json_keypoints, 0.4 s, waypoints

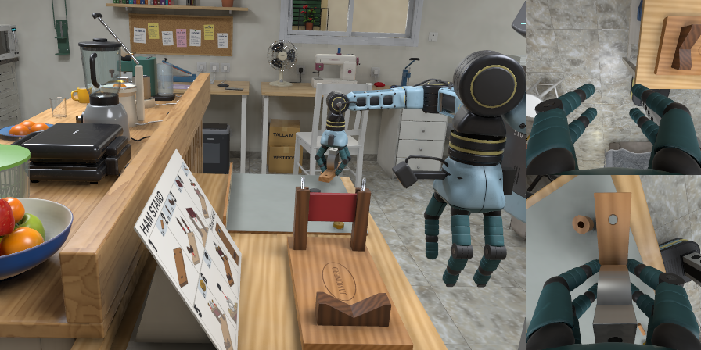R 411 -540 77, 0 0 -100, -92 39 0, 27, tips 18 -21 130, 19 22 131, -19 22 131, -19 -22 130. L 401 467 282, 0 0 -100, 2 -100 0, 46, tips 19 31 131, 19 -31 131, -19 -31 131, -19 31 131. Base. Camera 646 1018 573, -1 -95 -32, -100 0 3
{"right": {"points": [410.5, -540.2, 196.9, 432.2, -549.6, 76.9, 388.8, -530.9, 76.9], "thumb": [18.2, -21.4, 130.0], "index": [18.6, 22.1, 130.8], "middle": [-18.6, 22.1, 130.8], "ring": [-18.6, -21.5, 130.5]}, "left": {"points": [400.4, 466.6, 401.8, 401.5, 433.7, 281.8, 400.2, 499.6, 281.8], "thumb": [18.6, 31.0, 130.8], "index": [18.6, -31.1, 131.3], "middle": [-18.6, -31.0, 130.9], "ring": [-18.6, 30.8, 130.9]}, "base": [0.0, 0.0, 0.000]}

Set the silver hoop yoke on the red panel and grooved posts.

{"right": {"points": [427.0, -432.7, 247.3, 443.2, -432.6, 127.3, 410.9, -433.0, 127.3], "thumb": [18.3, 1.4, 120.2], "index": [18.6, -12.9, 112.4], "middle": [-18.6, -12.8, 112.4], "ring": [-18.6, 12.4, 113.2]}, "left": {"points": [400.2, 466.9, 401.7, 401.4, 433.9, 281.8, 400.0, 499.7, 281.7], "thumb": [18.6, 31.1, 130.7], "index": [18.6, -31.2, 131.2], "middle": [-18.6, -31.2, 130.8]}, "base": [-0.1, 0.0, 0.000]}
